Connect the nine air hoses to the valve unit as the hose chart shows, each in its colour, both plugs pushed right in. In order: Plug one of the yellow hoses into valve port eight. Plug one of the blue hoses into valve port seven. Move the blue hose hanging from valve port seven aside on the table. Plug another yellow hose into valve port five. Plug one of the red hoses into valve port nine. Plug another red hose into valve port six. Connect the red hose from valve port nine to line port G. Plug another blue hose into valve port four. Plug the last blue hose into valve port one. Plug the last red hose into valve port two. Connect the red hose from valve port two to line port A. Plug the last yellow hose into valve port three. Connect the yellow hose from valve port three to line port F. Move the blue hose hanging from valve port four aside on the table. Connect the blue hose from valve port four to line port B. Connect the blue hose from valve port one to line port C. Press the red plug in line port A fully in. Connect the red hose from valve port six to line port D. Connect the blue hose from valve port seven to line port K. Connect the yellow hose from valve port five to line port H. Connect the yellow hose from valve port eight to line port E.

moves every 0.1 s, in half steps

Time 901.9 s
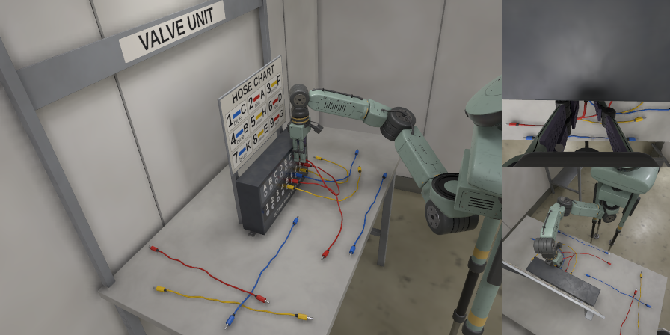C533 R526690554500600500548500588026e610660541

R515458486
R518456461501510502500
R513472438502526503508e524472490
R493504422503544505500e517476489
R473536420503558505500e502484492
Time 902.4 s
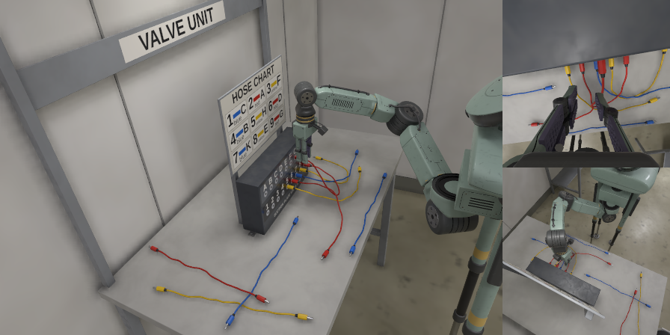C533 R528684542497600503563500577031e614655539

R466554424505568504500e487500499
R469556428506572506500e474516504
R471556431508574505500e462528507
R471556431508576505500e456516497
R470556434508574502500e447512491
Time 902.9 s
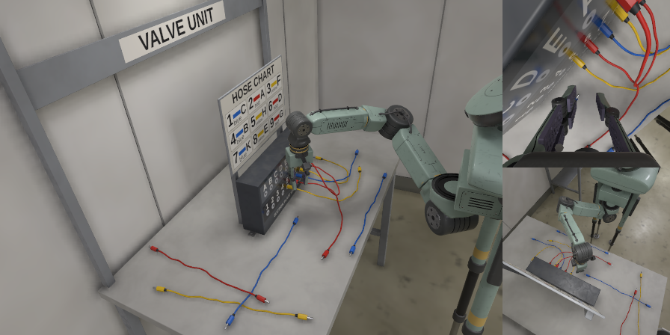C533 R519700521498599513599500515034e607657539

R472556433508572502500e437516490
R472558433507564500500
R474558436507558500500
R480554449504544500500
R484552460503532501500
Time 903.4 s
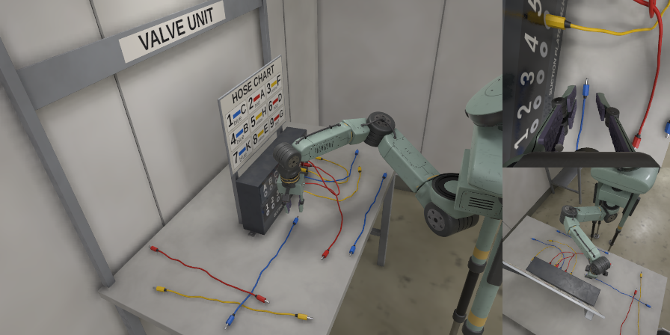C533 R513715505507598518593500464034e590659534

R491542478502518499500
R496528490
R498516497
R500508500
hold
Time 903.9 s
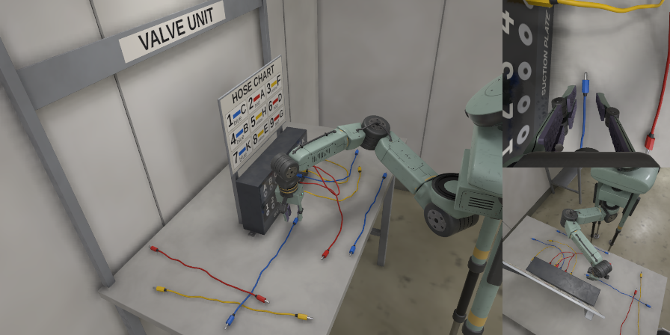C533 R512721503508598518592500460034e587662533

hold
hold
R498516501498502501500e503500501
R498532504499504503493
R498536504501504502500
R500528500500502500490
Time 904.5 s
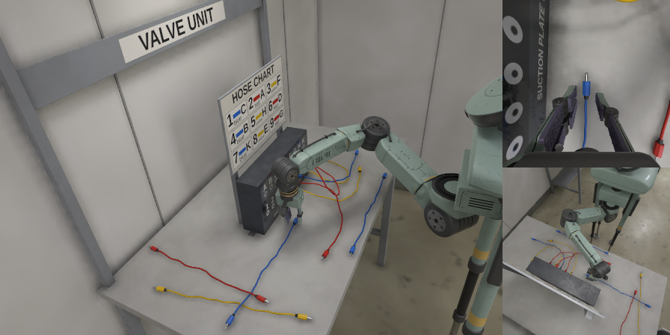C533 R511726503508598518591501458029e587664534

R499520498
R500512500
R500506500
hold
R500502500500502500476
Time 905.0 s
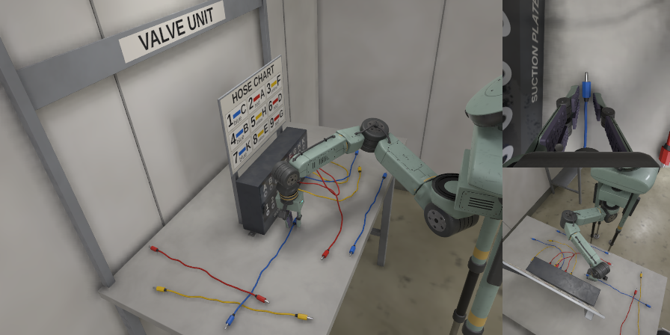C533 R511729503508598518591501458023e586665535

hold
hold
hold
hold
hold
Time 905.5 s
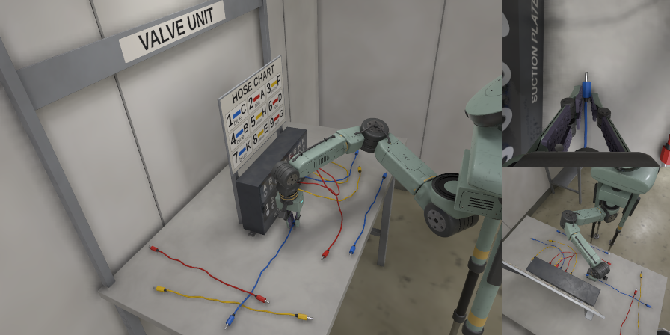C533 R511729503508598518590501457014e586665535

hold
hold
R504476502500498500500
R514452503500494500500
R544440510498486501500
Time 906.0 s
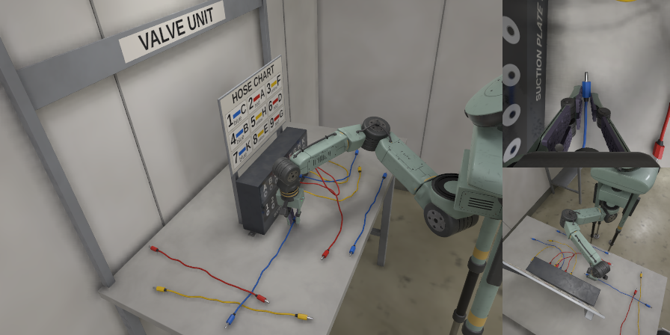C533 R513724503507598518591501459013e588663535

R578446519500476500500e582472522
R605460528499468498500e611480530
R619474531501460497500e627496533
R625482533501454497500e635514531
R623486531501452497500e638528524
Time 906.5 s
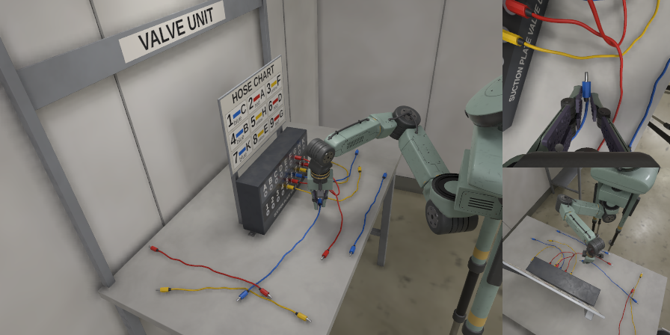C533 R540714510500598519599502489013e618661542

R623486531499450498500e640542516
R625486533499446498500e649548503
R623488534501444497500e659532478
R606488533501444497500e650512457
R525482525501444497500e555498479
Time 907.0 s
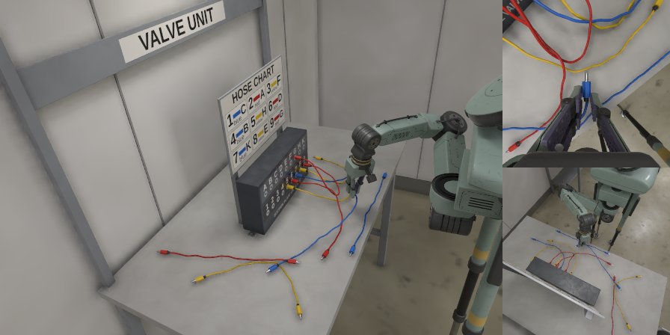C533 R571710519491598518593502537013e658670540

R435480517501444497500e453494515
R381484506501446497500e389494534
R371488498502450499500e379496529
R371488498501454502500e382498520
R368490500500456504500e382500511
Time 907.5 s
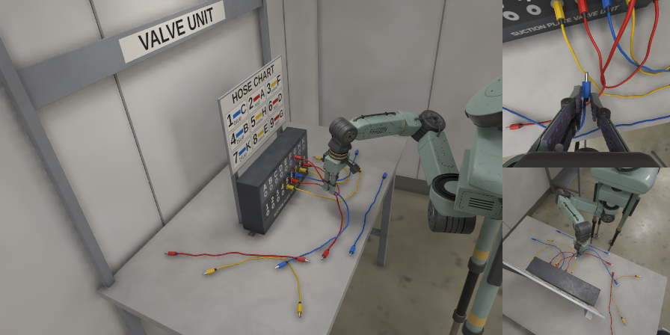C533 R545706521486598512565500576013e635668545

R376494502500464504500e393502503
R390498505502474503500
R415514508502486503500
R438532511501494502500
R466536510
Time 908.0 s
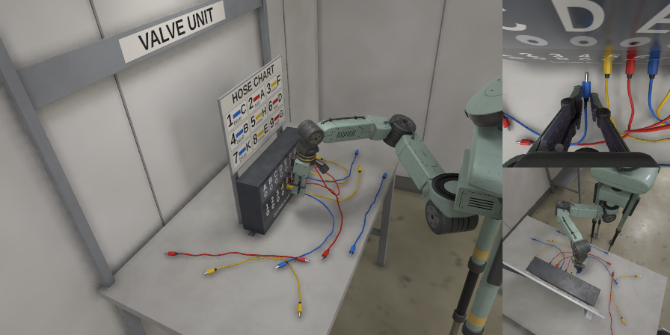C533 R519708522484598509548500588013e612670545

R483528506
R495514503
hold
hold
R498500501
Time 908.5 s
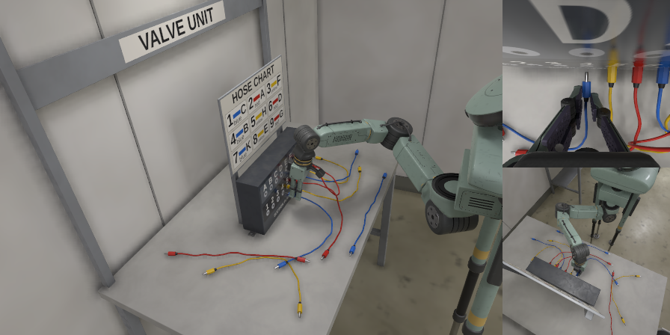C533 R517712523483598509548500588013e611673546

R494500502
R490500504
R492500505
R492500505
R490500506e493494497
